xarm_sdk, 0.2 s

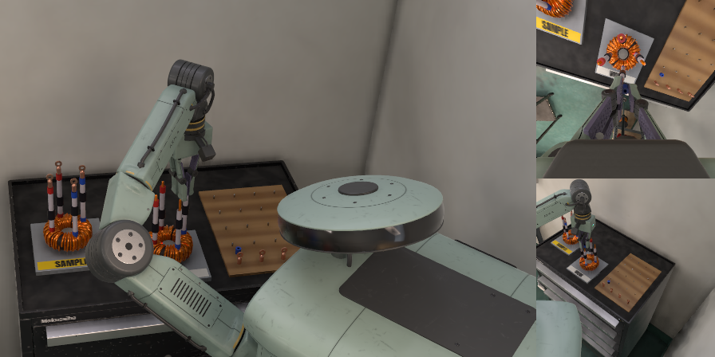R 591 -171 197, 0 0 -100, -36 -93 0, 9. Base. Camera -288 1021 1244, 41 -72 -56, -83 -56 10
arm.set_servo_cartesian([591.4, -171.3, 197.3, 180.0, -0.2, -21.0])
arm.set_gripper_position(62)
base.move(0.0, 0.0, 0.0)

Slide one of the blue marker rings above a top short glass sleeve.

arm.set_servo_cartesian([595.7, -166.2, 197.8, 180.2, -0.2, -20.9])
arm.set_gripper_position(0)
base.move(0.1, 0.1, 0.0)
